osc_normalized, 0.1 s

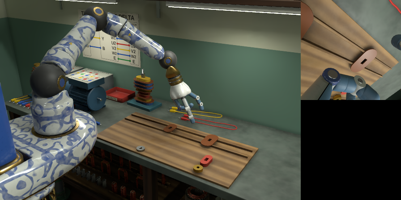R 535 -256 97, 8 -36 -93, 19 -91 37, 99, tips 0 27 98, 63 36 146, -64 37 146. Base. Camera -528 -857 693, 73 55 -39, 59 -81 -3

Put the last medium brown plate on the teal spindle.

[-0.027, -0.104, -0.045, 0.011, -0.001, -0.080, -0.39, 0.000, 0.000, 0.000, 0.000, 0.000, 0.000, 0.000, 0.000, 0.000, 0.000, 0.000, 0.000]
